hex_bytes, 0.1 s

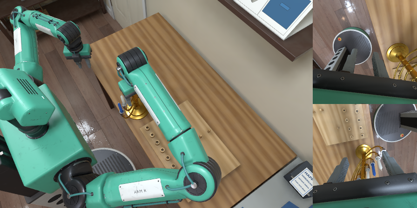R -87 731 426, 0 100 1, -85 0 -53, 74. L -374 864 689, 0 100 0, 100 0 4, 34. Base. Camera 1146, -3 88 48, 100 3 0

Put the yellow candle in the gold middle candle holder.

8BA82A7EE8008008004547FD8047FF800800800B1A800800800
